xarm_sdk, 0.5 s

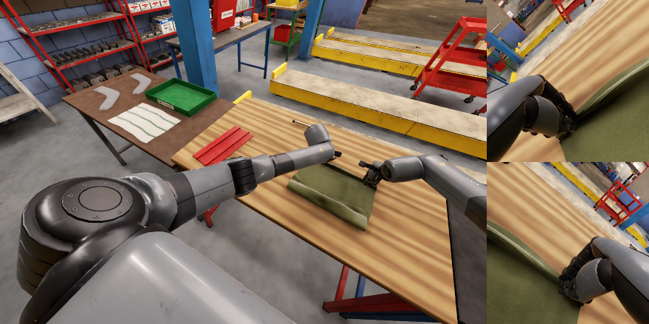R 735 -177 17, 0 1 -100, 100 -9 0, 0, tips 16 38 124, 24 52 125, 6 50 125, -13 47 121. L 751 42 17, 0 0 -100, -100 8 0, 0, tips 16 -40 125, 24 -55 125, 6 -52 125, -13 -40 61. Base. Camera 113 41 621, 56 34 -76, 52 -85 0
right.set_servo_cartesian([734.8, -176.8, 17.0, -179.8, -0.3, 85.0])
right.set_gripper_position(0)
right.move_thumb(16.2, 38.1, 124.1)
right.move_index(23.9, 51.6, 125.3)
right.move_middle(5.6, 50.4, 124.9)
right.move_ring(-12.6, 47.3, 121.2)
left.set_servo_cartesian([751.4, 42.3, 17.3, -180.0, -0.1, -94.8])
left.set_gripper_position(0)
left.move_thumb(16.3, -40.0, 124.7)
left.move_index(24.1, -54.5, 125.4)
left.move_middle(5.6, -51.6, 124.9)
left.move_ring(-13.2, -40.0, 61.0)
base.move(0.0, 0.0, 0.0)

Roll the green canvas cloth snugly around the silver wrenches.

right.set_servo_cartesian([734.7, -178.8, 14.3, -179.5, -0.1, 85.1])
right.move_thumb(19.3, 63.7, 113.3)
right.move_index(22.9, 36.3, 118.9)
right.move_middle(5.6, 42.4, 121.0)
right.move_ring(-13.1, 47.9, 121.1)
left.set_servo_cartesian([751.9, 44.4, 15.8, -180.5, 0.2, -94.8])
left.move_thumb(20.3, -68.7, 112.9)
left.move_index(23.1, -39.9, 119.6)
left.move_middle(5.6, -39.4, 118.6)
left.move_ring(-13.2, -40.5, 58.1)
